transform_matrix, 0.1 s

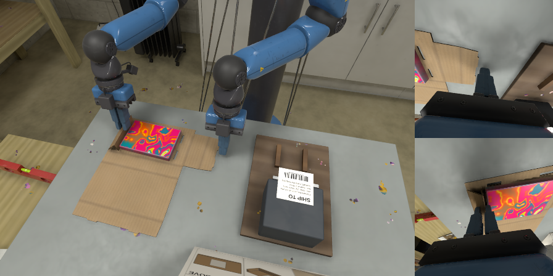R 496 10 822, 16 21 -96, -62 78 7, 11. L 317 250 803, 20 17 -96, -61 79 2, 0. Base. Camera 572 533 1385, -34 -47 -81, -79 62 -3
right matrix: -0.766 -0.623 0.161 0.496 -0.590 0.780 0.209 0.010 -0.256 0.065 -0.964 0.822; gripper: 0.011
left matrix: -0.769 -0.608 0.199 0.317 -0.583 0.794 0.171 0.250 -0.262 0.016 -0.965 0.803; gripper: 0.000
base: 0.000 0.000 0.000

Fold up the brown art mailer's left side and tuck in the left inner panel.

right matrix: -0.768 -0.622 0.156 0.497 -0.588 0.780 0.216 0.011 -0.256 0.074 -0.964 0.809; gripper: 0.008
left matrix: -0.770 -0.608 0.196 0.318 -0.583 0.794 0.174 0.251 -0.261 0.020 -0.965 0.794
